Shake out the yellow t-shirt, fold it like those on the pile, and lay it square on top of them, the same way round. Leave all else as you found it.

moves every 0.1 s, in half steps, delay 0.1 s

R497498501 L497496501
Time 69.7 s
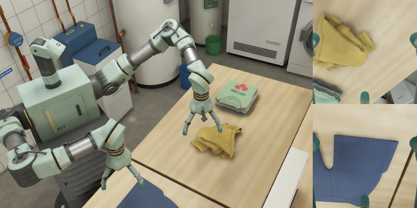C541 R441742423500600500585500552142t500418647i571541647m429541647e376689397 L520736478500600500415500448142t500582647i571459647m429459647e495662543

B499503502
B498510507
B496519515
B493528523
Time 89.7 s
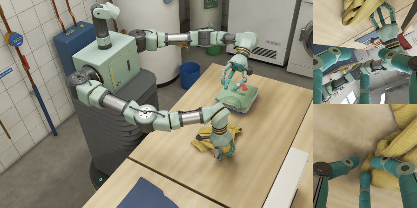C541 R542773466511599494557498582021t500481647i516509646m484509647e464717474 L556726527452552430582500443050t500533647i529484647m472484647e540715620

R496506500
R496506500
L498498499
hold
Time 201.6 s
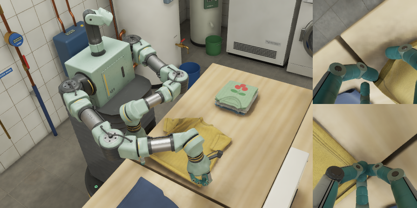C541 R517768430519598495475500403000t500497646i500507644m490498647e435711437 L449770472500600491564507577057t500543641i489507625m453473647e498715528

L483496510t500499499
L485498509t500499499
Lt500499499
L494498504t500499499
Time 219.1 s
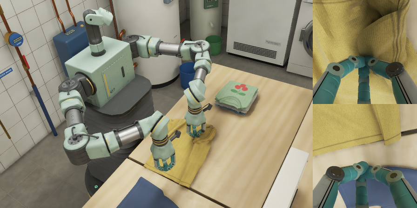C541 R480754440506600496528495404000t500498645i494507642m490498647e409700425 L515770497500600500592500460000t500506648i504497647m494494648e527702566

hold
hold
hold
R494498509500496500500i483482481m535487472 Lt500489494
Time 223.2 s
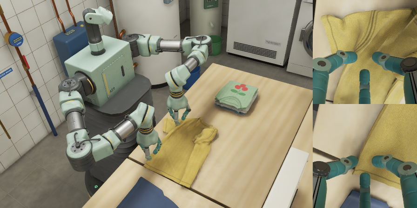C541 R463766469500600500581500441026t500479647i518511647m482511647e409708424 L496759513501600500594499534028t500522646i519489647m481489647e530700574

L461510532499462502500
L464512531500464500500
L463512528500466500500
L464512524500470500500
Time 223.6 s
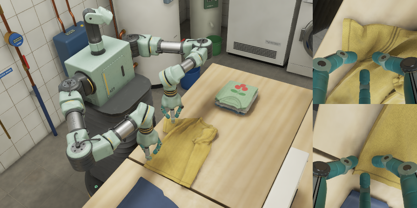C541 R463766469500600500581500441026t500479647i518511647m482511647e409708424 L489761518500600500583500556028t500522646i519489647m481489647e531705574

L467512523500472500500
L472512521500476500500
L479512520500478500500
L486508514
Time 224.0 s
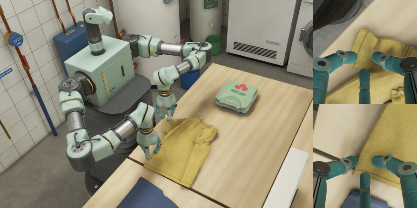C541 R463766469500600500581500441026t500479647i518511647m482511647e409708424 L483763522501600500572500570028t500522646i519489647m481489647e530709573

hold
hold
hold
L507494494500504500500i500501500m500501500
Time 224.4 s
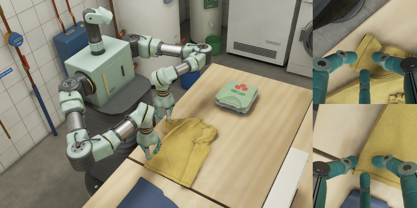C541 R463766469500600500581500441026t500479647i518511647m482511647e409708424 L482764523501600500568500574028t500522646i519489647m481489647e530711573

L517490485500508500500t500497499i496503498m505503498
L529484477500512500500t500498500i498501500m502501500
L537482472500514500500t500498499i496502498m504502498
L544482471500516500500t500501501i501499501m499499501
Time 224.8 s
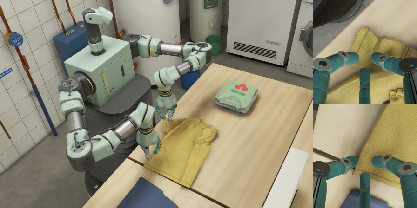C541 R463766469500600500581500441026t500479647i518511647m482511647e409708424 L485763520501600500571500570023t500520646i517490646m484490646e530709573

L548486468500518500500t500500501i501500501m499500501
L550486467500520500500
L550488462500520500500
L551492460498520499500
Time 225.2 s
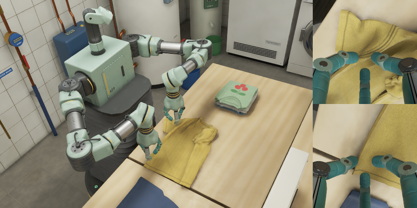C541 R463766469500600500581500441026t500479647i518511647m482511647e409708424 L494761514500600500579500562024t500520647i518490647m483490647e530705574

L552496458498522499500
L555500455498524499500
L557502454500524500500
L558506452498522499500
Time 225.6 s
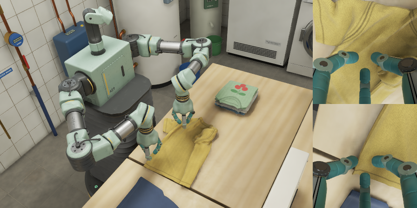C541 R463766469500600500581500441026t500479647i518511647m482511647e409708424 L504760506500600500587500550024t500520647i518490647m483490647e530702572

L554514457499520497500
L544518466499520497500
L531520478500518500500
L519524490
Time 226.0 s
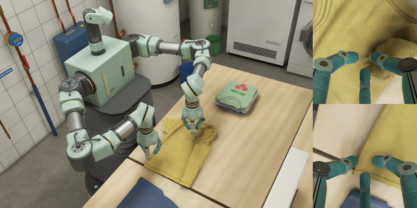C541 R463766469500600500581500441026t500479647i518511647m482511647e409708424 L514764498500600500593500537024t500520647i518490647m483490647e528702567

L510526497498504499500
L504518502
hold
L499500502
